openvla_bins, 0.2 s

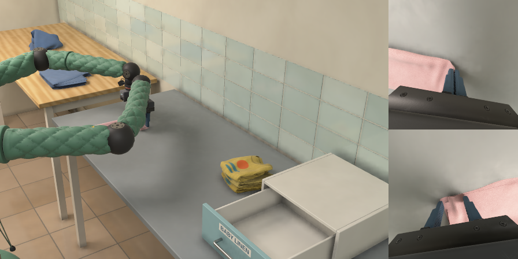R -249 -19 2260, -4 90 44, -85 21 -49, 47. L -298 -84 2337, 1 91 41, 85 -23 48, 2. Base. Camera 1020, 1 -89 -45

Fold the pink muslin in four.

131 128 130 126 128 128 108 128 128 128 128 128 128 0 128 128 128
